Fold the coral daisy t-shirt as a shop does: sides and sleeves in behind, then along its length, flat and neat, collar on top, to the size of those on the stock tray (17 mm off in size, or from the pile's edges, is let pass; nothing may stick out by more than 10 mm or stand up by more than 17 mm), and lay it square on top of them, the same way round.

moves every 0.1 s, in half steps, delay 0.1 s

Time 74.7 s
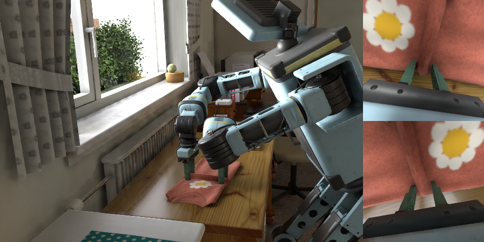C515 R505646590501600499461500408033e533568658 L537646577498600501539500592033e528586501

R498506496500500500495 L497508494500500500496
R498506496
R498506496500500498497 L499508494500500500496
R498506496 L497506494
R498506496500500500496 L497508494500500500496
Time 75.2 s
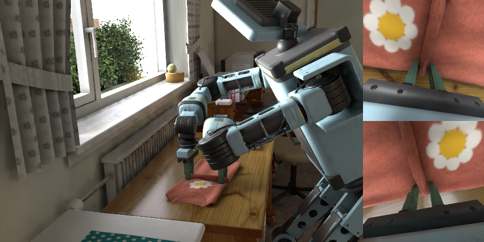C515 R505646589502600499461500408025e532569657 L537646576498600501538500592025e528586499

R497506496 L497508494
R498506496500500500496 L499506494498500500496
R498506496 L497508494
R498506496498500500495 L497508494500500500496
R498506496
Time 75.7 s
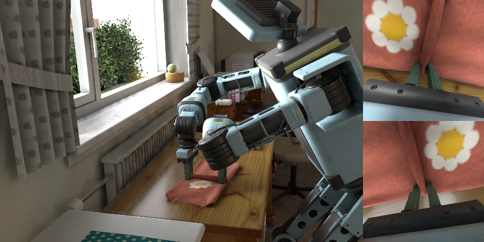C515 R504646588501600499461500408015e532569656 L537646575498600501538500592016e528586499

R498506496500500500496 L497506494500500500495
R497506496 L497508492
R497506496500500498496 L497508492498500500496
R497506496
R498506496500500500495 L497508494498500500495
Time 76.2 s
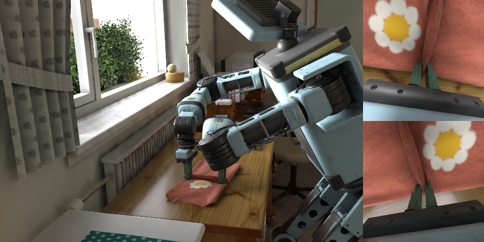C515 R504646587502600499461500408010e532569655 L536646574498600501539500592011e528586497

R498506496500500500495 L497508494500500500495
hold
L498506496
L498508496
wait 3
R498502498 L499502494
R498498496 L499498492496500500500
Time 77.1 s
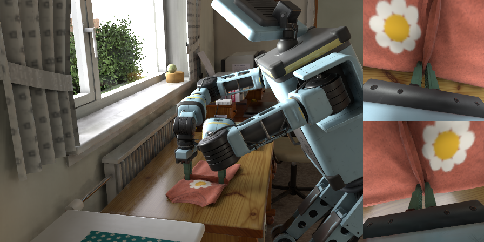C515 R504646587502600499461500408008e532569655 L536646574498600502539499592009e528586497

R497494496 L497494494
R495488495 L497490494
R493482489 L495484487
R492478481 L494478481
R491476477 L492474479
